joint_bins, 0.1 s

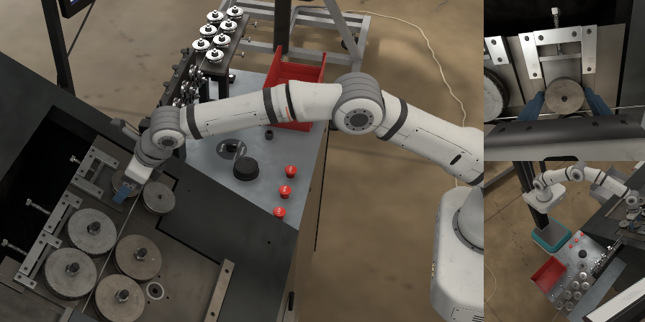R joints -14 54 52 -10 45 20, 863 167 248, 50 -1 -86, -1 -100 0, 75. Torso joints 580. Camera 353 1171 1389, 17 -70 -70, -97 -24 0

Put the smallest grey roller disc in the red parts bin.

128 128 128 128 128 128 135 128
